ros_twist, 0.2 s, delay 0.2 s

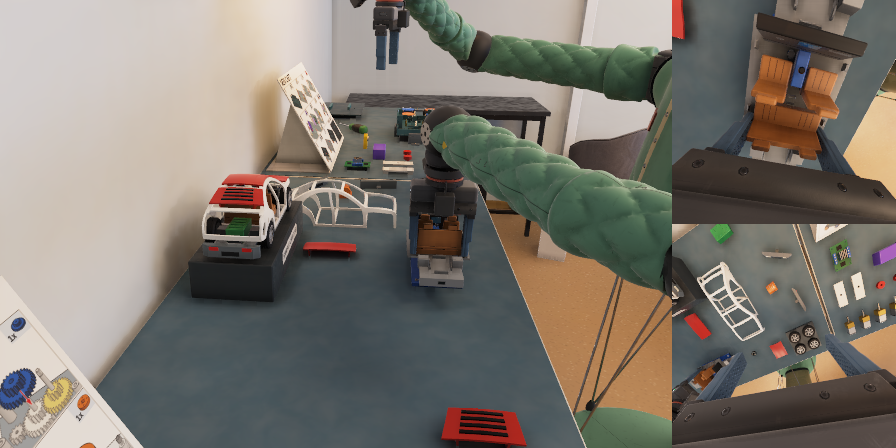R 739 -35 1187, 0 0 -100, 0 -100 0, 110. L 534 377 916, 0 -1 -100, -98 -22 0, 79. Camera 418 1312 1336, 29 -88 -38, -95 -32 1

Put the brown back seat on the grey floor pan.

right_twist: {linear: {x: 0.000, y: 0.000, z: 0.000}, angular: {x: 0.00, y: 0.00, z: 0.00}}
right_gripper: {position: 0.110}
left_twist: {linear: {x: -0.001, y: -0.001, z: -0.015}, angular: {x: 0.00, y: 0.00, z: 0.00}}
left_gripper: {position: 0.072}
